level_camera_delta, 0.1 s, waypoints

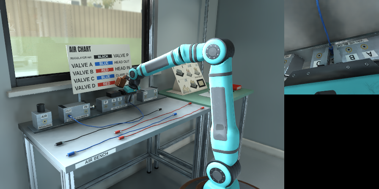R -92 424 1456, -27 92 28, -72 0 -70, 13. Camera 483, 0 25 97, 100 -1 0

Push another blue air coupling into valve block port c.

R493500507501500501487
